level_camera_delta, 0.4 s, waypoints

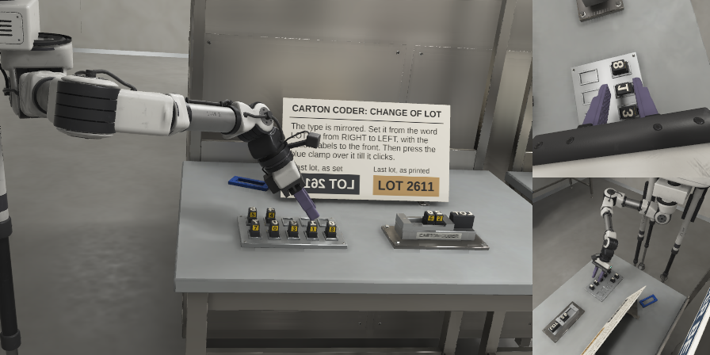R 127 499 1186, 59 81 5, 9 -1 -100, 34. Base. Camera 571, 2 34 94, 100 -7 0

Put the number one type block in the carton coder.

R500527500500500500500 B500500500
